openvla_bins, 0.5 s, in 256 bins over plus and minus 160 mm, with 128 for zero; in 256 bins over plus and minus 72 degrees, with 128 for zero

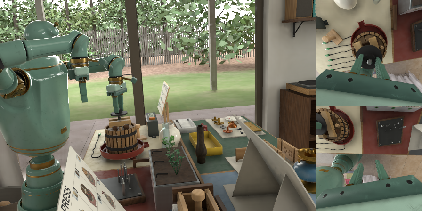R -286 -28 1112, 6 97 22, 34 19 -92, 36. L -184 17 1350, 7 97 21, -34 22 -91, 35. Base. Camera 1332, -7 -97 -22

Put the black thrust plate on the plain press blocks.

128 128 128 128 128 128 83 128 147 132 128 128 128 0 128 128 128
